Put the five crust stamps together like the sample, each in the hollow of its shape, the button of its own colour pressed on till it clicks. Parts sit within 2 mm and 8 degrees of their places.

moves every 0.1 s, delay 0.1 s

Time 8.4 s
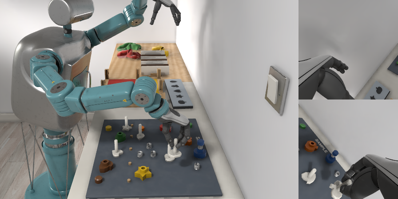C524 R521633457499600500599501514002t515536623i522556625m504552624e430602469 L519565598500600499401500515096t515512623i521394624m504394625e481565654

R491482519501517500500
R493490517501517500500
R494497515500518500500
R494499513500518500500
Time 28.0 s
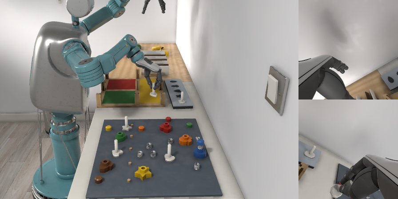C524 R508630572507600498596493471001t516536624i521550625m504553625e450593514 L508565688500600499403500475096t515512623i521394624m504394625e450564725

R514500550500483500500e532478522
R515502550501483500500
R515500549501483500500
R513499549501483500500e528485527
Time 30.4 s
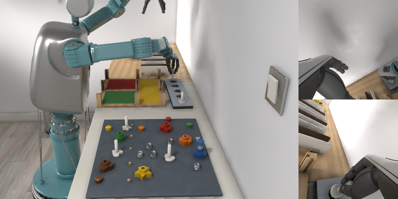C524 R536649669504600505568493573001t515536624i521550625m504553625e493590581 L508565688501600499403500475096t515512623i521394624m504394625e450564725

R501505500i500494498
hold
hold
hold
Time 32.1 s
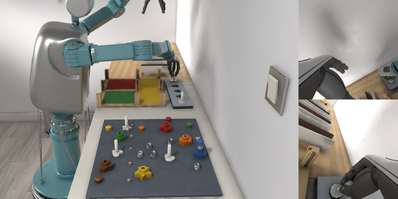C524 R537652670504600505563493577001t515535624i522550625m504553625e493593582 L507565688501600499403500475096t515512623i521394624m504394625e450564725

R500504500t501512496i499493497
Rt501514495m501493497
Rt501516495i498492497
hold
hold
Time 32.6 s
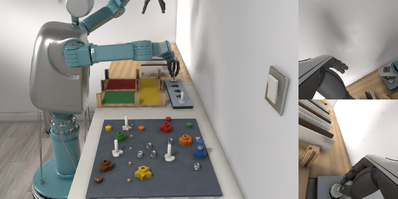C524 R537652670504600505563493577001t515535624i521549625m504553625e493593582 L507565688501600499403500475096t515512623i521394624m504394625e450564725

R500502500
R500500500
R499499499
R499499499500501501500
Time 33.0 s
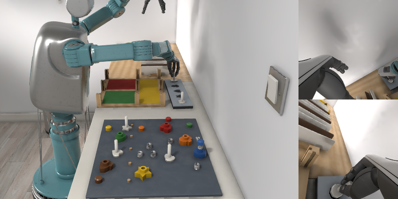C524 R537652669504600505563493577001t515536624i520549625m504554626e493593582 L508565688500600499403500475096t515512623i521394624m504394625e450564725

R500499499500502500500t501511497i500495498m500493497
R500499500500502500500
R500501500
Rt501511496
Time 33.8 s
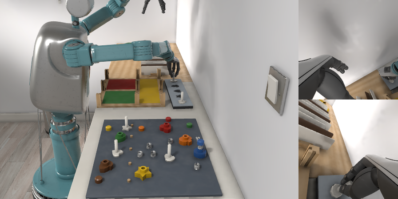C524 R537653669504600505565494576001t515536624i521550625m504554626e493593581 L508565688500600499403500475096t515512623i521394624m504394625e450564725

hold
hold
Rt500508497i499496498m501495497
Rt500503499i500499499m500498499
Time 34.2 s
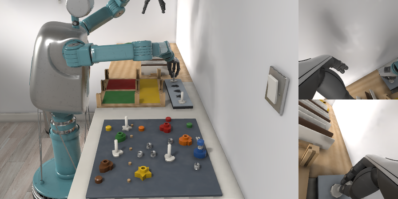C524 R537653669504600505565494576001t515535624i521550625m504553626e493593581 L508565688500600499403500475096t515512623i521394624m504394625e450564725

Rt500499500i500501500m500501500
Rt500499500i500501500m500501500
Rt500498500i500502500m500502500
Rt500498500i500503500m500502500
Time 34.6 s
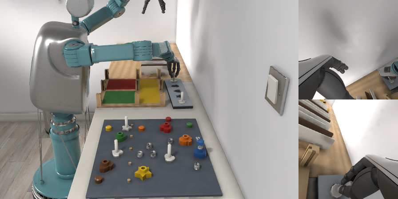C524 R537653669504600505565494576005t515533624i521551625m504555626e493593581 L508565688500600499403500475096t515512623i521394624m504394625e450564725

Rt500495500i500509501m500507500
Rt500490500i500518500m500513499
Rt500489500i500517500m500513499
Rt500493500
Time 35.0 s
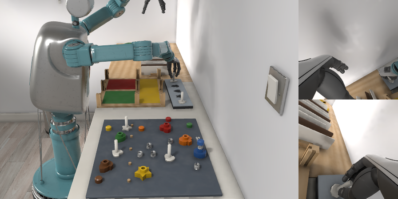C524 R537653669504600505565494576026t515525624i521566625m504567625e493593581 L508565688500600499403500475096t515512623i521394624m504394625e450564725

Rt500498500
Ri500501500
hold
R500497501
R500493501
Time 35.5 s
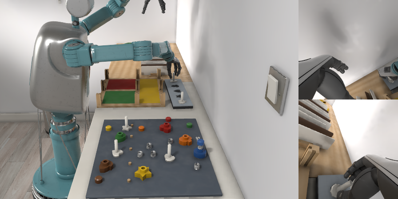C524 R537653669504600505565494576033t515523624i521570625m504570625e493593582 L508565688500600499403500475096t515512623i521394624m504394625e450564725

R499487501
R499482500
R499479499
R500479499e498486499
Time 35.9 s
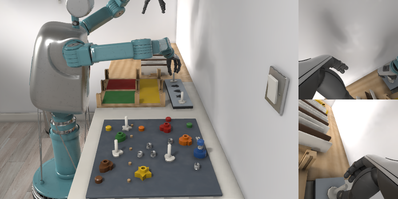C524 R537646669504600505565494576033t515523624i521570625m504570625e493590581 L508565688500600499403500475096t515512623i521394624m504394625e450564725

R500484499
R501489500
hold
hold
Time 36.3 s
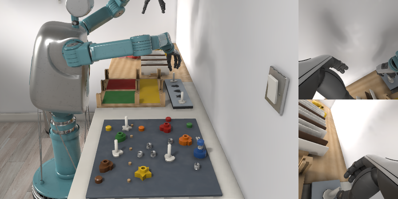C524 R537641669504600505565494576033t515523624i521570625m504570625e492587581 L508565688500600499403500475096t515512623i521394624m504394625e450564725

hold
hold
R500498498500501500500
R500496495500502500500
R499492488500504500500
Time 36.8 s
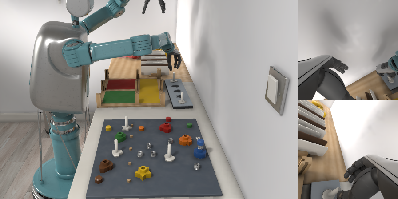C524 R537640668504600505566494575033t515523624i521570625m504570625e492586580 L508565688500600499403500475096t515512623i521394624m504394625e450564725

R497490482500506500500
R496490473500508500500
R496492465500510500500
R495496455500511500500
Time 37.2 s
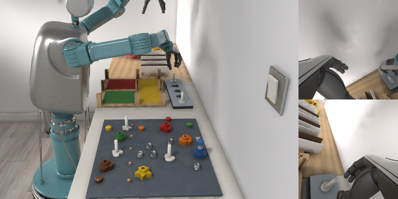C524 R536637657505600505574493567033t515523624i521570625m504570625e491583570 L508565688500600499403500475096t515512623i521394624m504394625e450564725

R494498449500512500500e488493457
R495499446499513501500
R496499446499514501500
R495501445500514500500
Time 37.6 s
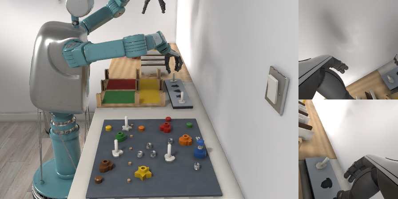C524 R534636636505600504585493552033t515523624i521570625m504570625e485582552 L508565688500600499403500475096t515512623i521394624m504394625e450564725

R495502444500514500500e479503459
R495501444500513501500
R495498445499513501500
R494498445499514500500
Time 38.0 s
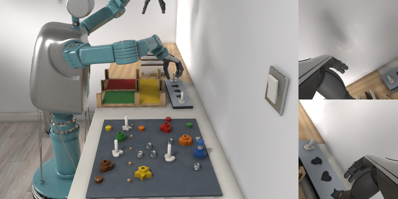C524 R531636612506600503594493535033t515523624i521570625m504570625e475584535 L508565688500600499403500475096t515512623i521394624m504394625e450565725

R493500445499514500500e471507467
R495501444500514500500
R496500443500513500500
R495500442500513501500
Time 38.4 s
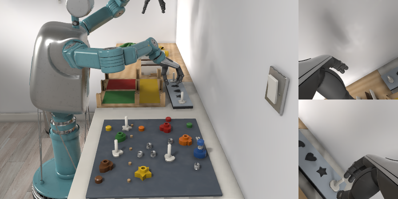C524 R529636589507600502599493515033t515523624i521570625m504570625e462589522 L507565688501600499403500475096t515512623i521394624m504394625e450564725

R495499443499514501500
R494500445499514500500
R494500445500514500500
R495500445500514500500
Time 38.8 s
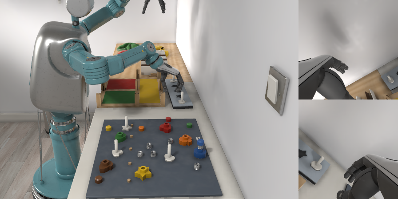C524 R526636565507600501600493496033t515523624i521570625m504570625e448595513 L508565688500600499403500475096t515512623i521394624m504394625e450564725

R496500445499514500500
R496499444499514500500
R495498443500514500500
R494498444500513500500e477514495
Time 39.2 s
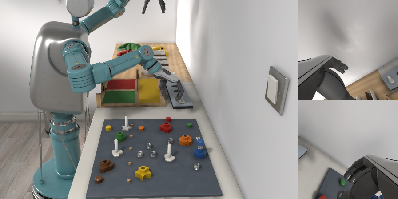C524 R525635542507600500597493476033t515523624i521570625m504570625e436600509 L508565688500600499403500475096t515512623i521394624m504394625e450564725

R494499446499513500500
R496500446499514500500
R496501445500514500500e487507499 Le500498500
R495502444500514500500
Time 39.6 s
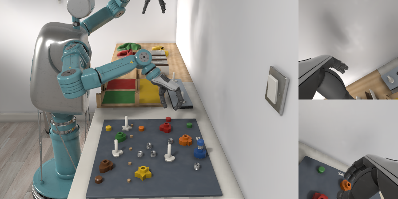C524 R522635519507600498590493457033t515523624i521570625m504570625e429605508 L508565688500600499403500475096t515512623i521394624m504394625e450565725

R495502445499514500500
R496503445499514500500
R497502445499513500500e498503500
R495504447499512500500
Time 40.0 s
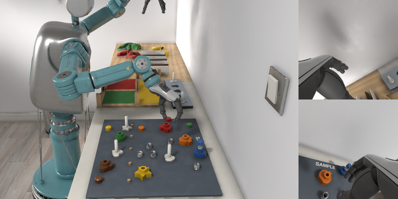C524 R520636495506600497580493441033t515523624i521570625m504570625e426606507 L508565688500600499403500475096t515512623i521394624m504394625e450565725

R494508450500511499500
R494514458500508499500
R495519468499505500500
R497522481
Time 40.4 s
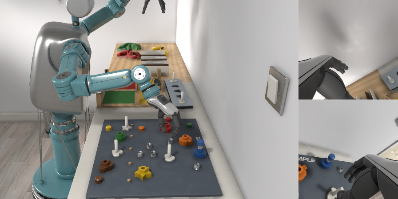C524 R518642478506600496572493431033t515523624i521570625m504570625e426606507 L507565688501600499403500475096t515512623i521394624m504394625e450565725

R499521492
R499516498e498505501
R499510499
R500504500
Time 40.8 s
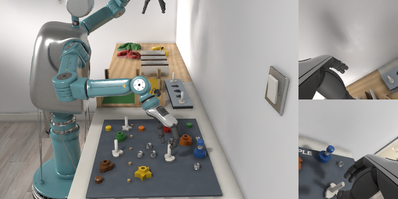C524 R517648475506600496572493431033t515523624i521570625m504570625e425607508 L507565688501600499403500475096t515512623i521394624m504394625e450564725

hold
hold
R500500500
hold
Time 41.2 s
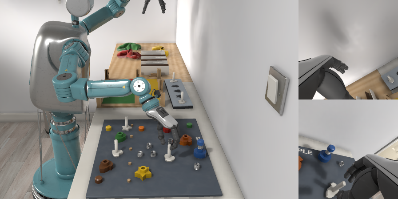C524 R517649475506600495572493431033t515523624i521570625m504570625e425608508 L508565688500600499403500475096t515512623i521394624m504394625e450564725

R500501500
R501502501
R502504501
R502507501
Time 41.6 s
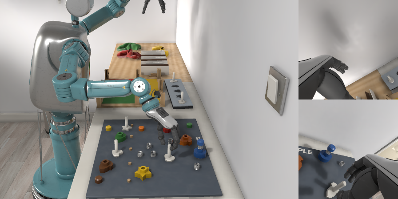C524 R518650476506600495572493431033t515523624i521570625m504570625e425607508 L508565688500600499403500475096t515512623i521394624m504394625e450564725

R502509500
R502510500
R502509501
R502506501
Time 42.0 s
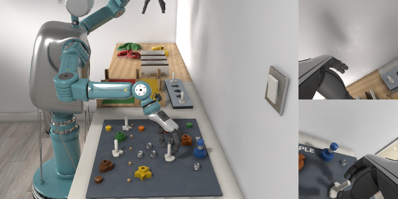C524 R519654476506600495572493431033t515523624i521570625m504570625e426607508 L508565688500600499403500475096t515512623i521394624m504394625e450564725

R501503500
hold
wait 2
Rt500505500i500496500m500495500
hold
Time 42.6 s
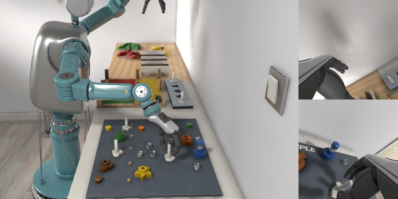C524 R519654476506600495572493431033t515523624i521570625m504570625e426607508 L508565688500600499403500475096t515512623i521394624m504394625e450564725

Rt500505500i500496500
Rt500504500i500496500m500495500
Rt500504500i500496500m500495500
Rt500504500i500496500
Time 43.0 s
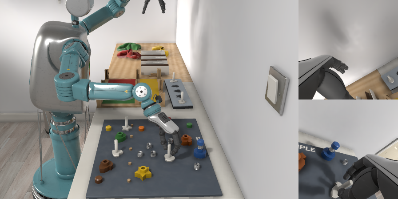C524 R519654476506600495572493431021t515529624i521565625m504564625e426607508 L508565688500600499403500475096t515512623i521394624m504394625e450564725

Rt500504500i500496500m500495500
Rt500504500i500496500m500495500
Rt500504500i500495500m500495500
Rt500504500i500495500m500495500
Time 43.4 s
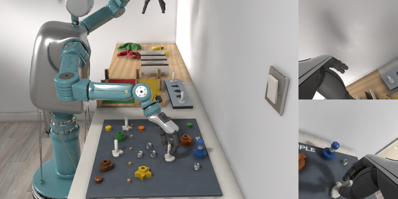C524 R519654476506600495572493431011t516534624i521560625m504558625e426607508 L508565688500600499403500475096t515512623i521394624m504394625e450564725

Rt500504500i500495500m500495500
Rt499500500i500495500m500497500
Ri500495500m501500500
Rt500505499i500498499m501498499
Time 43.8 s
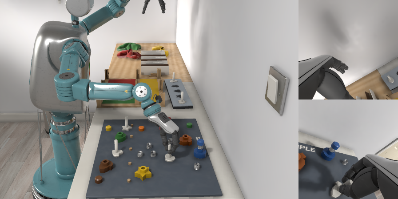C524 R519654476506600495572493431005t515535625i521555626m503555626e426607508 L508565688500600499403500475096t515512623i521394624m504394625e450564725

Rt501510497i499497498m501497498
hold
hold
R500497500t500507498
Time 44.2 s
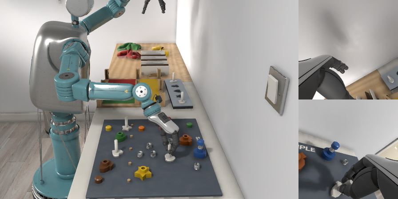C524 R519654476506600495572493431004t516537624i521556625m504555625e426607508 L508565688500600499403500475096t515512623i521394624m504394625e450564725

R499493500
R499488500
R500482500
R500474502
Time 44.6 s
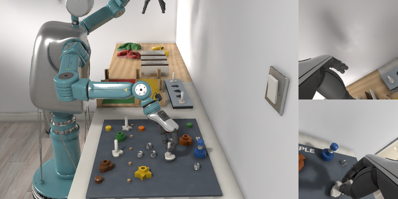C524 R519651476506600495572493431004t516536624i521556625m504555625e426607508 L508565688500600499403500475096t515512623i521394624m504394625e450564725

R501467505
R501463514500499500500e504499500
R502463524500497500500
R503470534500495500500
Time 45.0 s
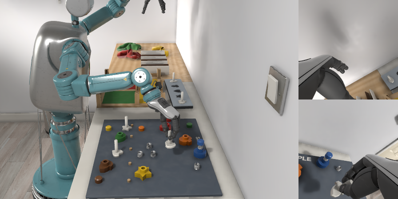C524 R519637480506600496573492432004t516536624i521556625m504555625e427606508 L508565688500600499403500475096t515512623i521394624m504394625e451565725

R505478542500492500500t500509497i500495498m500496498
R506489549500491501500t500510497i500494498
R507497553500489501500m500495498
R506501555501489500500t500508497i500495498m500496498
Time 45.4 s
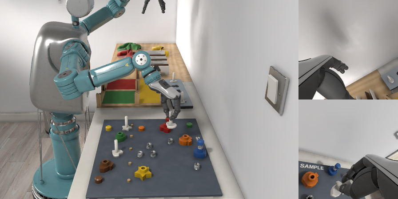C524 R521629498506600496580492441003t516537624i521555625m504555625e429604508 L507565688500600499403500475096t515512623i521394624m504394625e450565725

R505501555501489500500t500509497e508499502
R505502555500488500500t500510497i499494498
R506502555500488500500i499495498
R505502554501489501500
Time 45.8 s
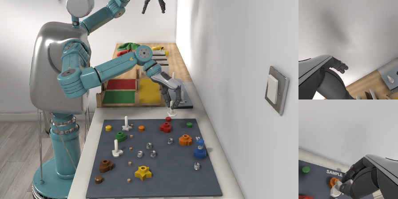C524 R524630521507600496589492455003t516537624i521555625m504555625e433603508 L508565688500600499403500475096t515512623i521394624m504394625e451565725

R505500554501489501500
R506499554500488500500
R507499555500488500500t500508498i500496499
R508500555501489500500t500509497i500495498
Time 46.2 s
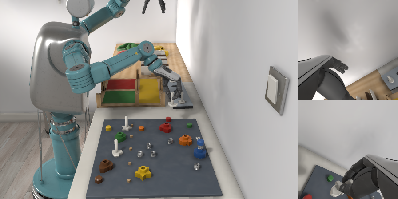C524 R526630544507600498595492470003t516537624i521555625m504555625e442598511 L508565688500600499403500475096t515512623i521394624m504394625e451565725

R508501556501489500500e530483513
R509500556500488500500
R509499555500488500500m500495498e532480518 Le499499501
R509499554501489500500
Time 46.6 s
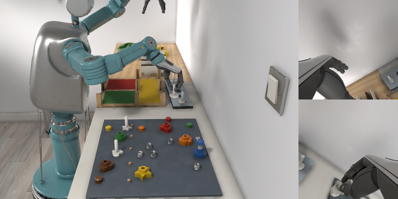C524 R529630567507600499599493486002t516538624i522555625m504555625e455591517 L507565688501600499403500475096t515512623i521394624m504394625e450564725

R510498553501489500500
R507497554500488500500t499506498i499497499m501496499
R505496554500488500500e529484528
R505498555500489500500
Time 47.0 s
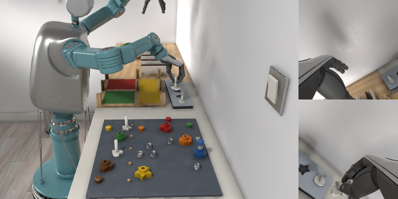C524 R533629590507600500600493503002t516537624i521555625m504555626e468584528 L508565688500600499403500475096t515512623i521394624m504394625e450564725

R505500555500489500500
R505502555501489500500e526492534
R506502555501489500500
R506501555500488500500
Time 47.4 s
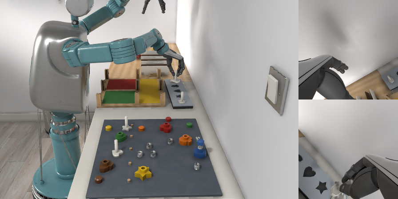C524 R535630613506600501598494518003t516537624i521555625m504555626e479580543 L508565688500600499403500475096t515512623i521394624m504394625e450565725

R505501555500488499500e520496539
R504503554500489499500t499507498m500496498
R503507552501490500500t500508497i500496498m500495497
R503517545501492500500t500509497i500495498e513506535
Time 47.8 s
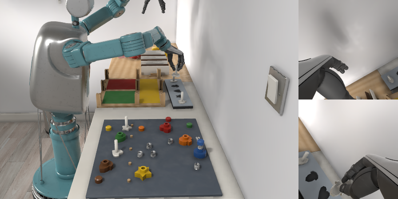C524 R537630636506600502594494534003t516537624i521555625m504555626e487580559 L507565688501600499403500475096t515512623i521394624m504394625e450564725

R503525535501495499500
R503530523500497499500
R503530514500498500500
R502525506t499507497i499497499m501496498
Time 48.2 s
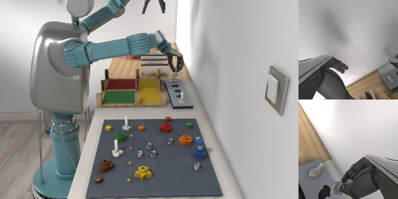C524 R538641649506600502591494540002t516538624i522554624m503554625e491585569 L508565688500600499403500475096t515512623i521394624m504394625e450564725

R501520502t499506499i499498500
R500515500t499506498
R500510501
Ri500497499
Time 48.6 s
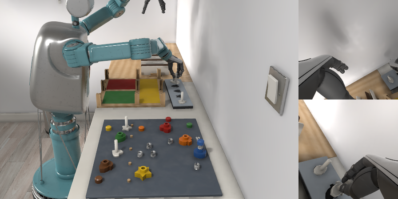C524 R539649650506600502591494541003t516537624i521555625m504555625e492589570 L508565688500600499403500475096t515512623i521394624m504394625e450564725

R500501500
hold
hold
hold
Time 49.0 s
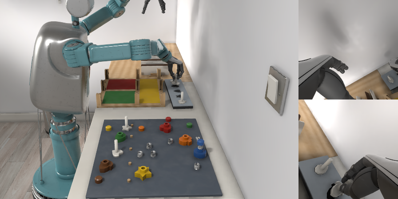C524 R539649650506600503591493541002t516537624i522555625m504555625e492589570 L508565688500600499403500475096t515512623i521394624m504394625e450564725

R499502500501498499500e499498498
R497503501501495498500
R497504501501494498500
R497505501501494499500
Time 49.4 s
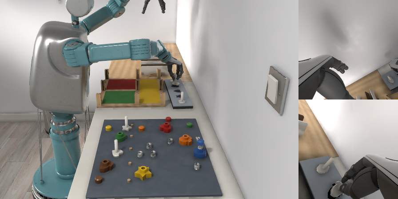C524 R538650651508600504588491546002t516537624i522555625m504555625e491589569 L507565688501600499403500475096t515512623i521394624m504394625e450564725

R499505500
R499503499
R500501500
hold
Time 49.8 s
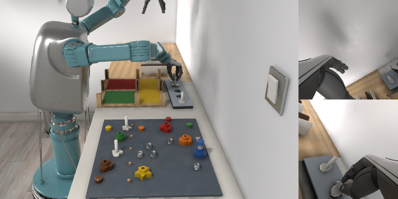C524 R538652650508600505587491548002t516537624i522555625m504555625e491590568 L508565688500600499403500475096t515512623i521394624m504394625e450564725

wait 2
R500500500
R500500499
R501500499
R501500499
R501501499
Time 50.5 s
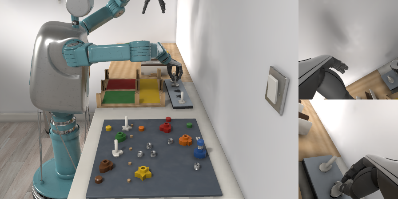C524 R538652650508600505587491548002t516537624i522555625m504555625e491590568 L508565688500600499403500475096t515512623i521394624m504394625e450564725

hold
R500501500
R500501500
R499502500
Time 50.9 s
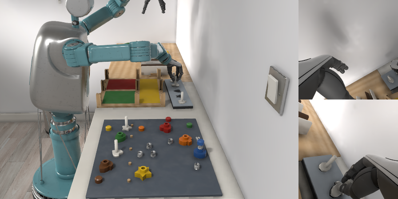C524 R538652650508600505587491548002t516537624i522555625m504555625e491590568 L508565688500600499403500475096t515512623i521394624m504394625e450564725

R499502500
R500502501
R500502501
R500502500
